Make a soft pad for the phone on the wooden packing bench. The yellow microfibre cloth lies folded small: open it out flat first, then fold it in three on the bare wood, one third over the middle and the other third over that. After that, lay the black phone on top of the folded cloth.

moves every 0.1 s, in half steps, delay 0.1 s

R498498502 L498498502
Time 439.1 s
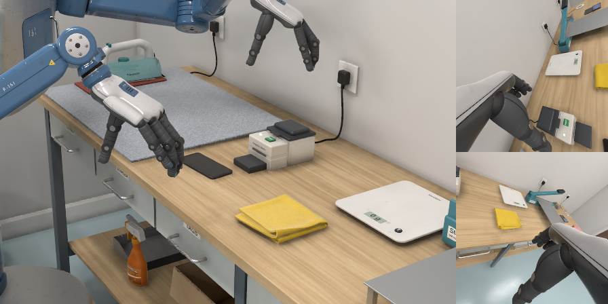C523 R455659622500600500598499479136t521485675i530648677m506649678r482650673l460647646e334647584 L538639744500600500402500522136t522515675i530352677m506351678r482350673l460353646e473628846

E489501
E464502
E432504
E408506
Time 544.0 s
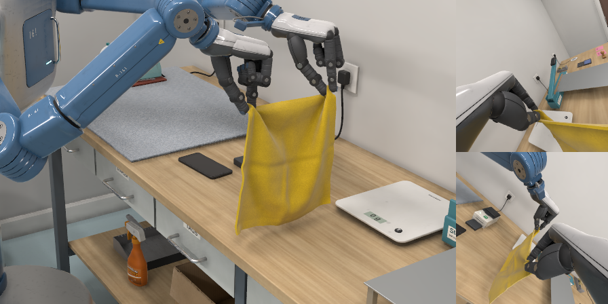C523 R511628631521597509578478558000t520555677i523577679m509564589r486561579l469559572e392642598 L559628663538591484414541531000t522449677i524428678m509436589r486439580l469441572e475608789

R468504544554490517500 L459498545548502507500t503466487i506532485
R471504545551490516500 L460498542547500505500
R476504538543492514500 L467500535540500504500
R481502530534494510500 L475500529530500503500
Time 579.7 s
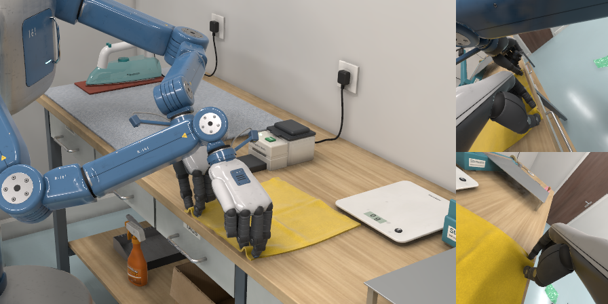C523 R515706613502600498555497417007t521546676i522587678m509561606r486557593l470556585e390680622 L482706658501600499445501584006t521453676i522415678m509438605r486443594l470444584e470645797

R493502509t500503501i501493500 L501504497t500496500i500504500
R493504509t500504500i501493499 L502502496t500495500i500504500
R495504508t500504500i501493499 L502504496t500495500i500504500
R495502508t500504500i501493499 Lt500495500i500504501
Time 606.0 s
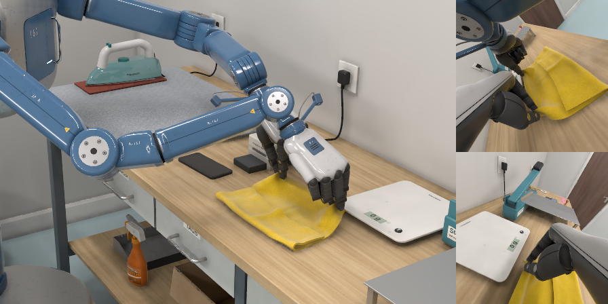C523 R567696650528595515554497416000t522554677i523575679m509564589r486561579l469560572e423670652 L537696694518598509445503584000t521449678i524427678m509436589r486439579l469441572e475635820

R428462452512498486500 L434464455513500483500e506472450
R421484449512498486500 L428482452513500483500
R421506449512498486500e415548446 L427502455514500480500
R430524455512500486500 L434520460513500483500
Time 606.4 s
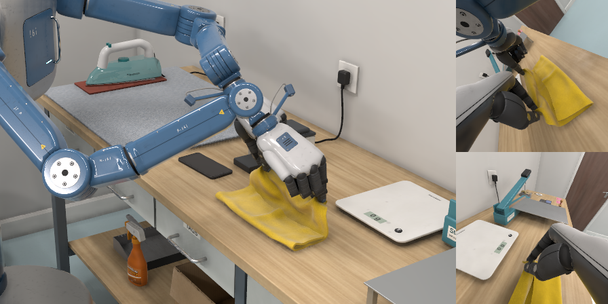C523 R553688641538590521554497416000t522554677i523575679m509564589r486561579l469560572e409679640 L525689686529594516445503584000t521449678i524427678m509436589r486439579l469441572e476631813

R443532462511500487500 L447528466511500487500
R457540474507500491500 L461534477508500490500
R468540482504498495500 L470534485506500494500
R478532490 L479530492
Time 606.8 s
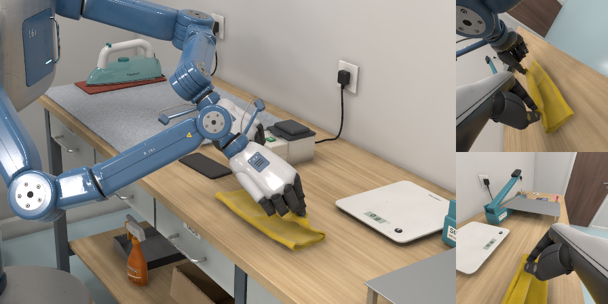C523 R542694633546585526553497416000t522554677i523575679m509564589r486561579l469560572e393688633 L514694679539589523445502584000t521449678i524427678m509436589r486439579l469441572e474633803

R483522491502500499500 L485522495502502499500
R491510496
R496502500 L496502500
hold
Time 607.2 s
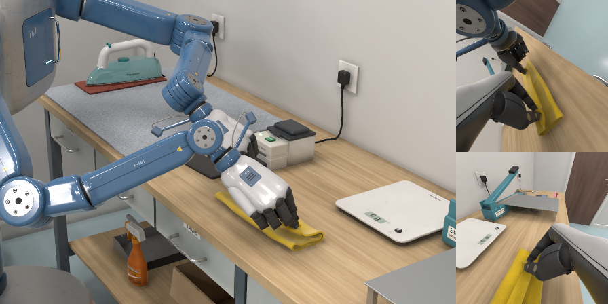C523 R538700631547584528554498416000t522554677i523575679m509564589r486561579l469560572e387691632 L511699677540588524446501584000t521449678i524427678m509436589r486439579l469441572e473636800

hold
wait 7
R500496504
hold
hold
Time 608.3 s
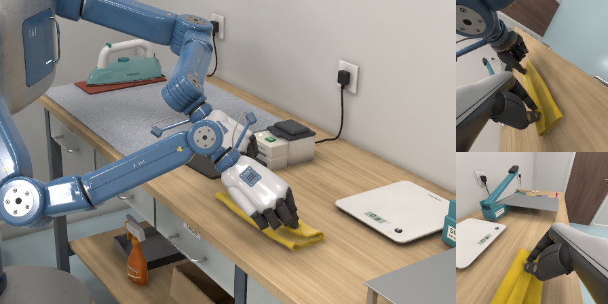C523 R539700632547584528554498416000t522554677i523575679m509564589r486561579l469560572e388691632 L511699677540588524446501584000t521449678i524427678m509436589r486439579l469441572e473636800

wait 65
Rt503531488i506469487m500500501r500500501l500500501 L499498503499498498500t504468488i505528488m500500501r500500501l500500501
Rt502518493i503484493m500499506r500500504l501499502 Lt503481493i503514494m500501506r500502505l501502505
Rt500501498i500502498m500499508r501495507l501498506 L497498502500500500500t501497498i498492501m500501508r500504511l502505506
Rt499494500i498513501m500498510r500497511l501497506 Lt501503499i498487500m500503512r500502507l501503509
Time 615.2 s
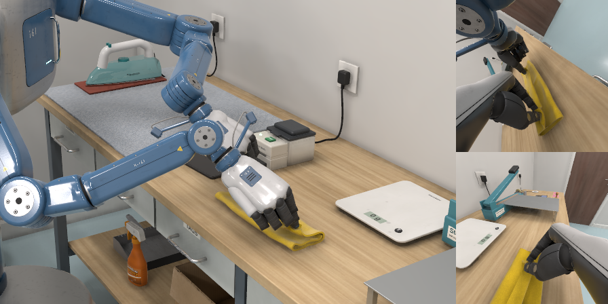C523 R539700632547584528554498416000t522554677i523577679m509563593r486560582l469559574e388691632 L511700677540588524445502584000t521448677i524426679m509437593r486441583l469442576e473636800

Rt500493500i499509499m500500505r500498509 Lt501505499i498489499m500501511
Rt500494500m500500503r500500506l500500502 Li499492499m500500503r500500503l500499504
Rt500498500i500500499m499500503l500500502 Lt500502500i500498500m499499502l501500503
Rm499500503l501500502 Li500499500r500501504
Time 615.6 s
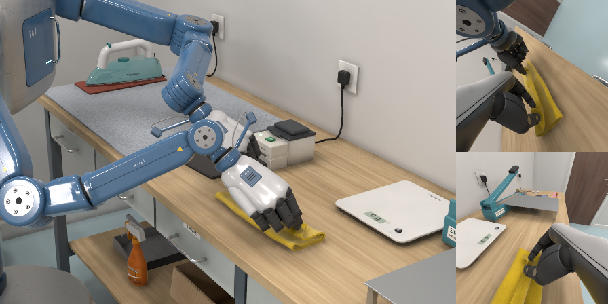C523 R539700632547584528554498416006t521547676i522586678m509562601r486557593l469557580e388691632 L511699677540588524446502584006t522453676i522413678m509438603r486442590l469444583e473636800

Rt500503500i500499500m500500503l501499504 Lt500495499i500504499m500500501r500500502l501500500
Rt501507499i501495499m500500499r500500497l501500501 Lt501490498i501508498m500500496r500500497l501500496
Rt501508498i501493498m500500495r500500496l501501497 Lt501487497i502512497r500500496
Ri500496499r500500496 Lm500500495r500500496l501499496
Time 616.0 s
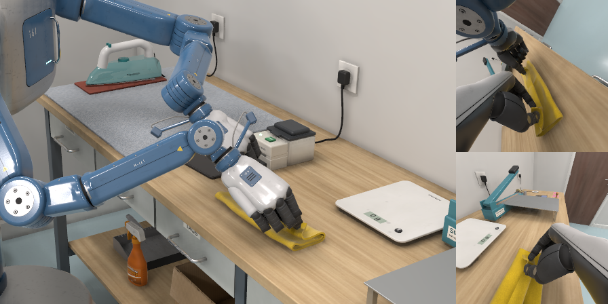C523 R539700632547584528554498416000t522552676i523583677m509562603r486557592l470556582e388691632 L511699677540588524446502584000t522446675i523419677m509438602r486443590l470445582e473636800

Rt500501500i499500500m500500496r500500496l500501497 Lt500495499i500505499m500500496r500500496l501499496
Rt500499501i500502501m500500496r500500496l500501497 Lt500498499i500503499m500500496r500499496
Rt500498501i500502501m500500497r499501497l500500499 Lt500499500i500501500m500500496r500499496l500499497
Rm500499500r499501500l500499501 Lt499500500i500500501m500500496r499499497l500499497
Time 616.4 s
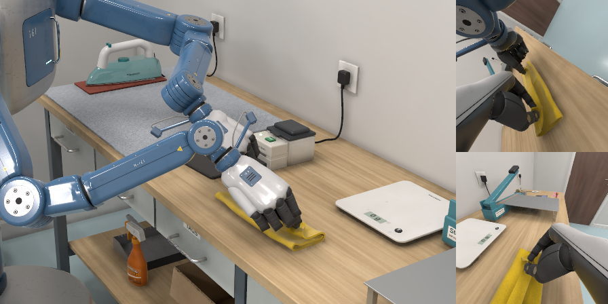C523 R539700632547584528554498416000t522553676i523581677m509563597r486557586l470558577e388691632 L511699677540588524446502584000t522446675i523420677m509438597r486442585l470443578e473636800

Rt499500500m500499503r500501502l501499502 Lt500501500i500499500r499498498l500499498
Rm500500503r500500503l501499503 Lm500500501r499499501l500500501
Rm500500503 Lt500500501i500499500m500500503r500500503l500501503
Rm500500503r500500502l500499502 Lm500500504r500501504l501501504
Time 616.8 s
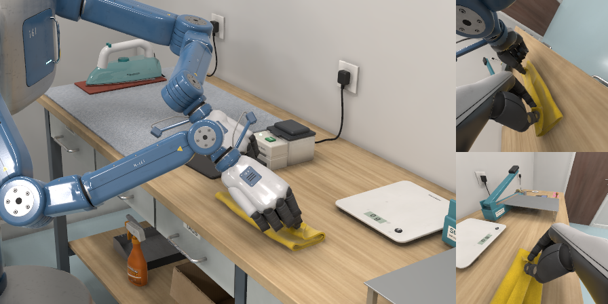C523 R539700632547584528554498416000t521552676i523582678m509562599r486558589l470556580e388691632 L511699677540588524446502584000t522447675i523419677m509438595r486441584l469442576e473636800

R497496502t500499500i499501500r500500502l500500502 Lt499500501i499499501m500500504r500501504l501501503
Rm500500502 Lt500501500m500500504r500500503l501501503
Rr500500501 Lr500500503
R498498501m500500501l501500501 Lt500499500i500501500m500500502l500500502
Rr500500501 Lt500499500m500500502r500500502
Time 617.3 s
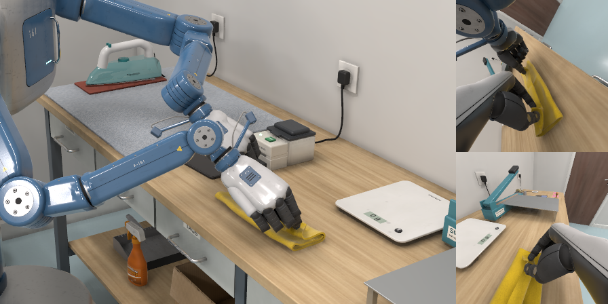C523 R538700632547584528554498416000t521551676i522583678m509562603r486557591l470556582e388691632 L511699677540588524446502584000t521448676i522417678m509438601r486442590l470444581e473636800

R500496500m500500501 L498496504
R505496492t500497500i500503500 L493496511t500503500i500497500m500500502l501500501
R510496482t500490501i499509501m500500502r500500501l500499501 L485498523t500511500i499491500m500500502r500501502l501500502
R520496467t500486500i499513500r500500502l500499502 L476498538t500515500i499486500m500500502e504500530
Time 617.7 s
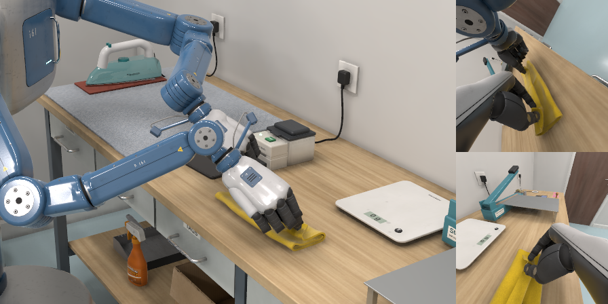C523 R539700630547584528554498416003t521549676i522585678m509562604r486557592l470556583e388691632 L510699678540588524446502584001t521449676i522416678m509438604r486442592l470444583e473636801

R528494458t500488500 L468496549t500513500r500500502e504500539
R529476455t500494500 L468476549r500500501e506490538
R523454461 L474456546e507482535
R505438476494494501500 L492432537498498504500e510470536
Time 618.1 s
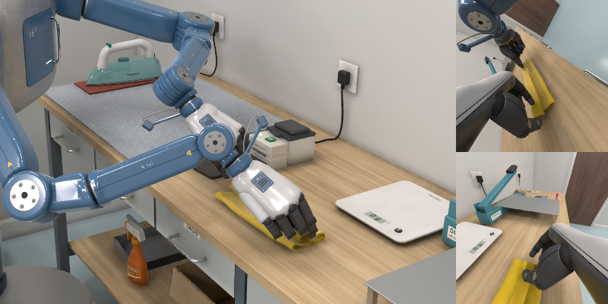C523 R545698622546584528554499416022t521536677i522596678m509562605r486557594l470555585e392686630 L505697687541588523446503584022t521464676i522404678m509438605r486443594l470444584e474636809

R487438494489486504500 L511424531492498510500e509468539
R474446506482480508500 L532420530488498514500
R468452512479474512500 L542420531485498518500
R463458517478470513500 L548424534483498519500
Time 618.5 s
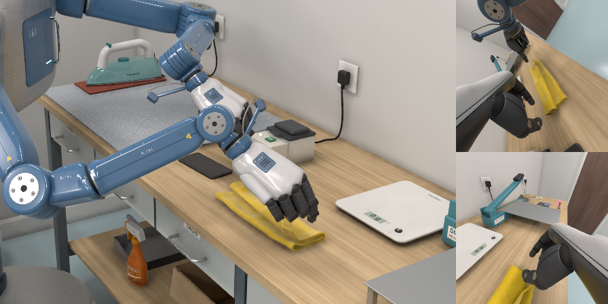C523 R541686620538589524565493424022t521536677i522597678m509562605r486557594l470555585e394679623 L509681693533593517445505583023t521464676i522404678m509438605r486443594l470444584e476628821

R462460518479470515500e497462463 L549426536482498520500
R458464523480468514500 L552432537482498517500
R456466524482468513500 L553436539483498515500
R451472527484466512500 L553446539484498512500
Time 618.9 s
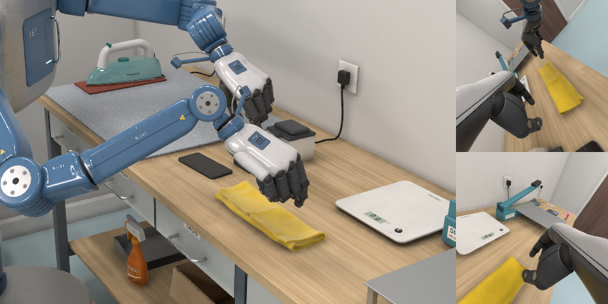C523 R534680623527595517578489438022t521536677i522597678m509562605r486557594l470555585e392674617 L517669698523597507444507582023t521464676i522404678m509438605r486443594l470444584e476625829

R449476532487464513500 L556450539484496512500
R447480536487464513500 L557454538486496511500e497490530
R447482536487464513500 L558456540487496510500e497486527
R445484537487464513500 L559456542486496508500
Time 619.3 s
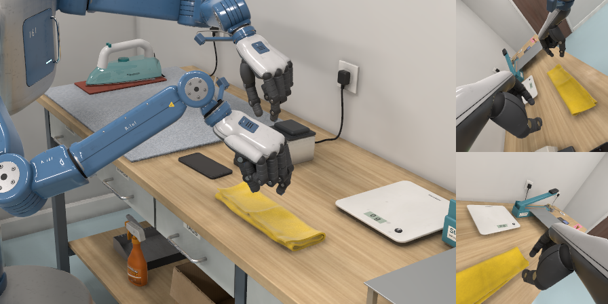C523 R523676629517598511591489460022t521536677i522597678m509562605r486557594l470555585e388670611 L528660705514599498441511580023t521464676i522404678m509438605r486443594l470444584e476623838

R445486537488466512500 L559458542486496508500
R455486534490470511500 L548464534488498507500
R466490525493478509500 L536474525491498505500
R481494516497486506500 L518484515495498503500
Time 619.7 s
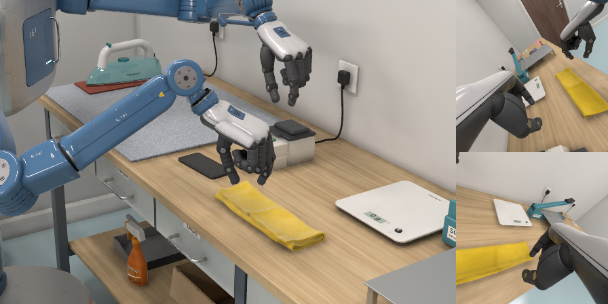C523 R513674635508600504598493481022t521536677i522597678m509562605r486557594l470555585e384667606 L539652712508599490439513578023t521464676i522404678m509438605r486443594l470444584e475621843

R491498508
hold
hold
hold
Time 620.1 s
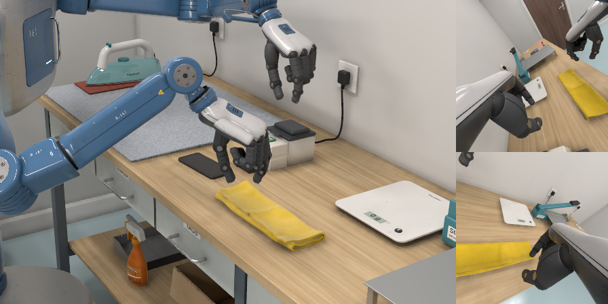C523 R512674636506600504599495485022t521536677i522597678m509562605r486557594l470555585e384666606 L541651713508599488438514578023t521464676i522404678m509438605r486443594l470444584e475621843

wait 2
Rt500495501i500507502m499500505
Rt500481503i500523504m498505529
Rt501468502i507538502m497534559
Rt501458497i511537497m499566561
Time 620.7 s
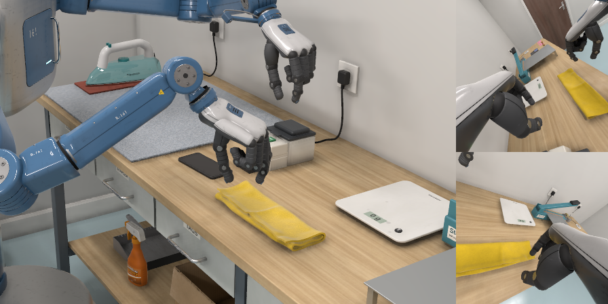C523 R512674636506600504599495485035t521528678i522608681m508561617r486557594l470555585e384666606 L541651713508599488438514578023t521464676i522404678m509438605r486443594l470444584e475621844

Rt500469495i509525495m500568535
Rt500482496i505512496m503543511
Rt500494499i502505499m502525501
hold
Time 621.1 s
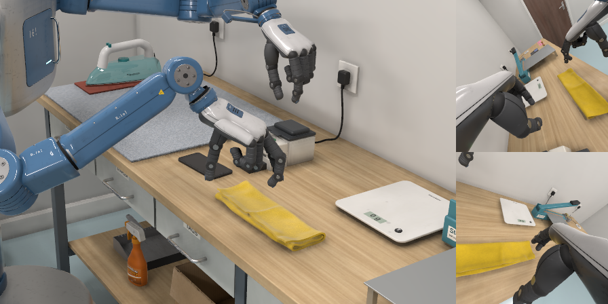C523 R512674636506600504599495485134t521486675i533647677m508636678r486557594l470555585e384666606 L541651713508599488438514578023t521464676i522404678m509438605r486443594l470444584e475621844

hold
hold
R489500529500494500500t500501500i500496501m500499499
R481504562498486501500t500504501i500492501m500496499
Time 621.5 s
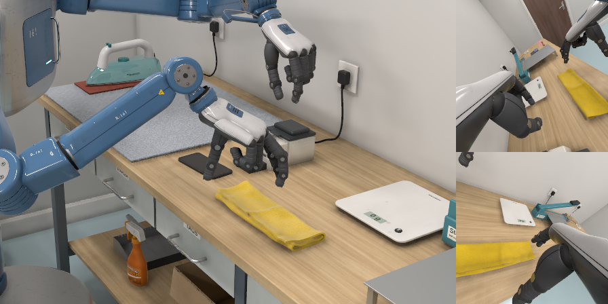C523 R512674636506600504599495485136t521484675i533649677m509649678r486557594l470555585e384666606 L541651713508599488438514578023t521464676i522404678m509438605r486443594l470444584e475621844

R470510603498476501500t500507501i500490501m500493500
R464514628497468502500t500510501i500491500m500491500
R459516640497464502500t500510501i500491500m500490501
R459516643498464501500t500510500i500490500m500489500
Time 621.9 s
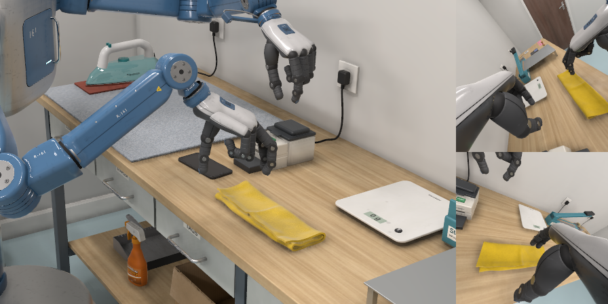C523 R506676657505600503600495503121t522495677i533635678m509639678r486557594l470555585e385669608 L541651713508599488438514578023t521464676i522404678m509438605r486443594l470444584e475621844

R459516643499466503500t500510500i500496500m500490500
R459516643499464503500t500503500i500497500m500496500
R458514641499464503500t500503500m500497500
R458516641499464503500t500504500i500498500r500500499l500500499
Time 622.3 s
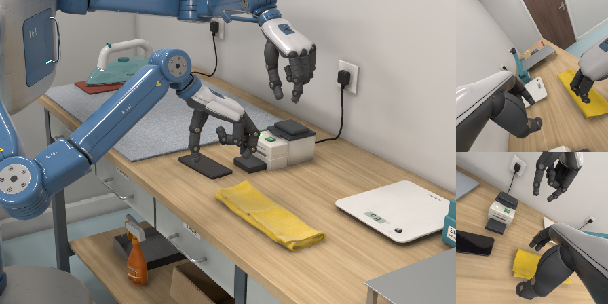C523 R498680685503600502596496528104t522503677i533628678m509629678r486557594l470555585e389673615 L541651713508599488439514578023t521464676i522404678m509438605r486443594l470444584e475621843

R459516643499466503500t500500499i501500500m500499500r499500500l500501500
R460516642499464503500t499500500m500499500
R460522642499462503500l501500500
R464530632499464503500t500501500
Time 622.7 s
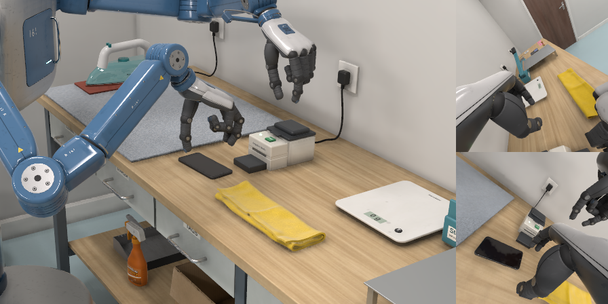C523 R489685717501600500585499553101t521505677i534627678m509627678r485557594l470556585e400678628 L541651713508599488438514578023t521464676i522404678m509438605r486443594l470444584e475621843

R479546598501476502500r501500500
R494556557i499500500
R504558523
R505546509
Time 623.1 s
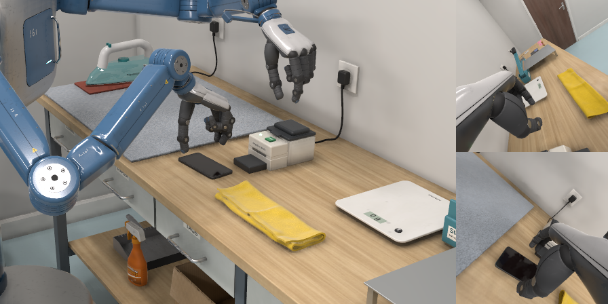C523 R486694732500600499578500562100t521506676i534628678m509627678r486557594l470555585e402682635 L541651713508599488438514578023t521464676i522404678m509438605r486443594l470444584e475621843

R504524500
hold
hold
R497498499500500500500
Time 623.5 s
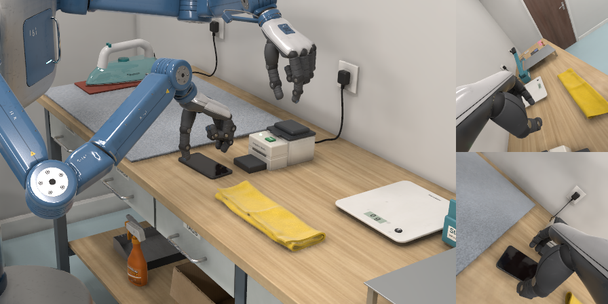C523 R487698732500600500578500562100t521506676i533628678m509627678r486557594l470555585e400685636 L541651713508599488438514578023t521464676i522404678m509438605r486443594l470444584e475621844

hold
R500502500
R497506499
R497510499
R497510499
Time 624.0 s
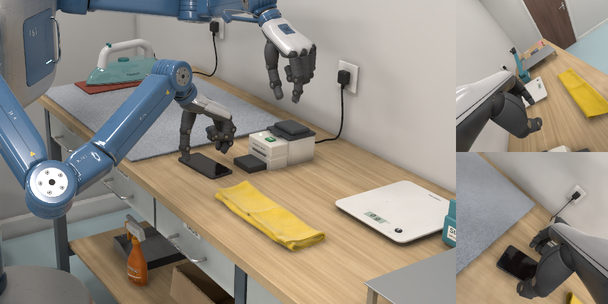C523 R487700732500600500578500562100t521506676i533628678m509627678r486557594l470555584e400685636 L541651713508599488438514578023t521464676i522404678m509438605r486443594l470444584e475621843

R497510499
R495510499
R495510499
R497510499
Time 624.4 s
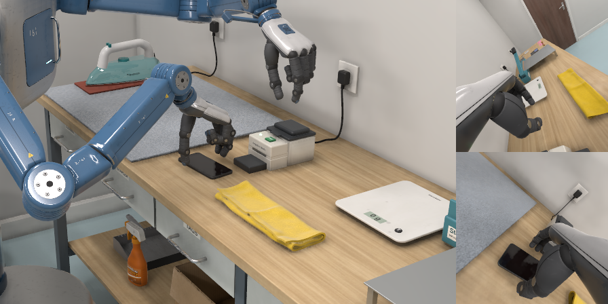C523 R487702732500600500578500562100t521506676i533628678m509627678r486557594l470555584e398686636 L541651713508599488438514578023t521464676i522404678m509438605r486443594l470444584e475621843

R497510499
R497508499
R496506500
R497506502
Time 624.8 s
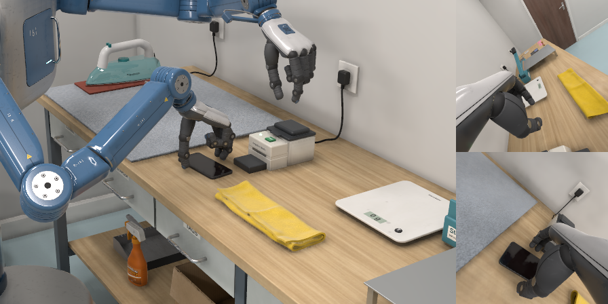C523 R487704731500600500578500562100t521506676i533628678m509627678r486557594l470555584e397687636 L541651713508599488438514578023t521464676i522404678m509438605r486443594l470444584e475621843

R498506501
R498506501
R498504501
R497506499
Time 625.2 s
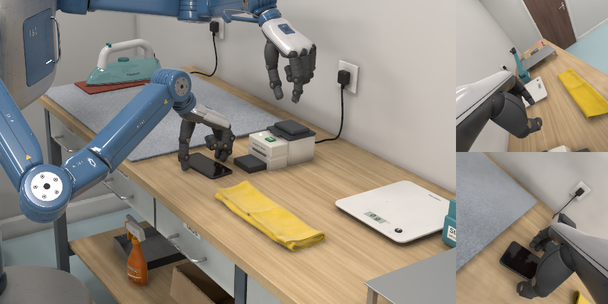C523 R486706732500600500578500562100t521506676i533628678m509627678r486557594l470555584e397687636 L541651713508599488438514578023t521464676i522404678m509438605r486443594l470444584e475621843

R499504498
R497498499m500501500
hold
hold
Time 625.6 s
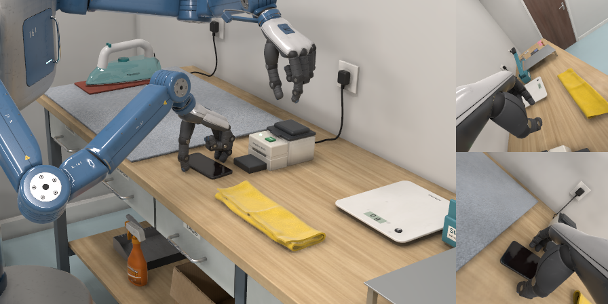C523 R486706732500600500578500562100t521506676i533628678m509627678r486557594l470555584e396688636 L541651713508599488438514578023t521464676i522404678m509438605r486443594l470444584e475621843

hold
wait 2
R497498499502500499500t500502500m500499500
Rt500505500i500496500m500495500
R497498499501500497500t500508500i500493500m500492500
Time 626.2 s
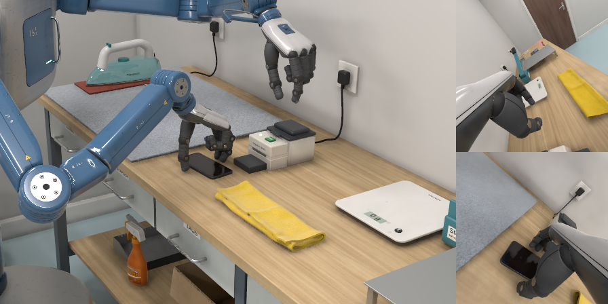C523 R486706732500600500578499562099t521507676i533628678m509627678r486557594l470555584e396688636 L541651713508599488438514578023t521464676i522404678m509438605r486443594l470444584e475621843

R498498501t500510500i500490500m500490500
Rt500511500i500490500m500490500
Rt500511500i500490500m500490500
Rt500508500i500495500m500495500
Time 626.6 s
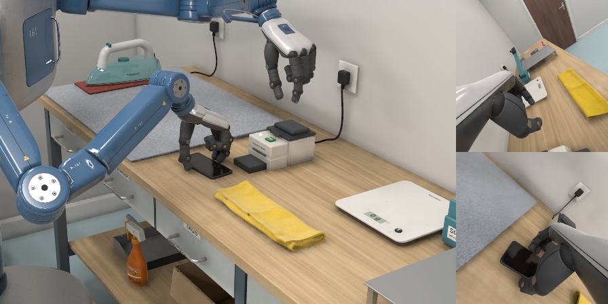C523 R486706732501600501578499562074t521519676i533615678m509614678r486557594l470555584e395688635 L541651713508599488438514578023t521464676i522404678m509438605r486443594l470444584e475621843

Rt500499500i501500500m501500500
Rt500503500i500499500m500499500r500500498l500500499
Rr500500496l500500496
Rt500505500i500497500m500497500r500500496l501500496
Rr499500496l501501496
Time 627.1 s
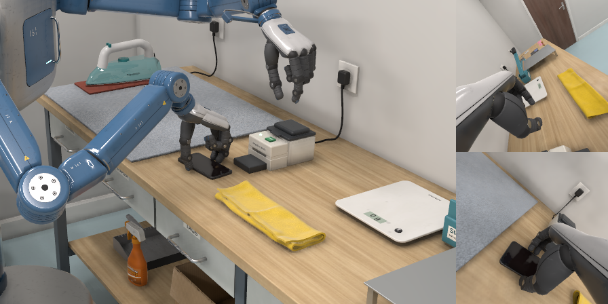C523 R486706732501600501578499562072t521519677i533613678m509613678r486557592l470555583e395688635 L541651713508599488438514578023t521464676i522404678m509438605r486443594l470444584e475621843

Rm500496499r499500496l501501497
Rt500505499r500501496l500501497
Rr500501497
Rr500501498l500501498
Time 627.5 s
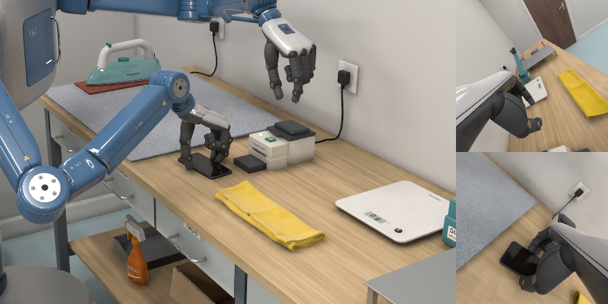C523 R486706732501600501578499562071t521520677i534613678m509612678r486557586l470557578e395688635 L541651713508599488438514578023t521464676i522404678m509438605r486443594l470444584e475621843

Rm500497500r499502498
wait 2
R493498492500492500500
R487498487500484500500
R481498476500474500500
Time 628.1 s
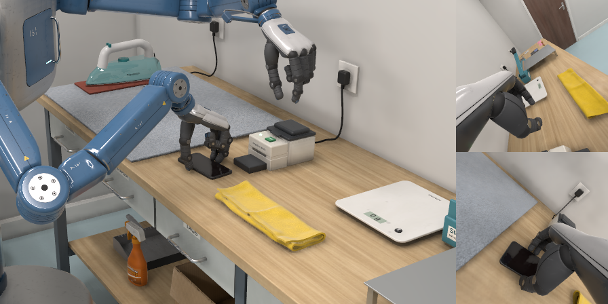C523 R486706731501600501577498563071t522520676i534613678m509612678r485559584l469558576e395688635 L541651713508599488438514578023t521464676i522404678m509438605r486443594l470444584e475621843

R476498470501466502500
R474498467501462502500
R474500467501462502500
R473500470501462502500
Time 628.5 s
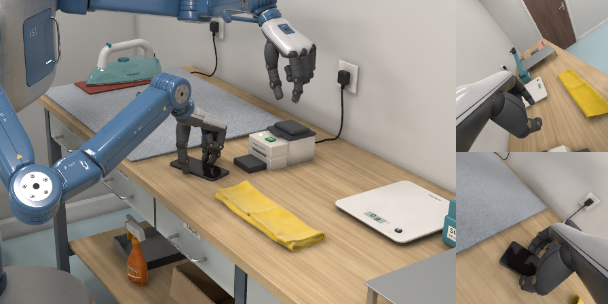C523 R482706726502600501562498579071t521520676i534613678m509612678r485559584l469558576e393684627 L541651713508599488438514578023t521464676i522404678m509438605r486443594l470444584e475621843

R473498470501462502500
R474498467501462502500
R474498467501462502500
R474500467501462502500
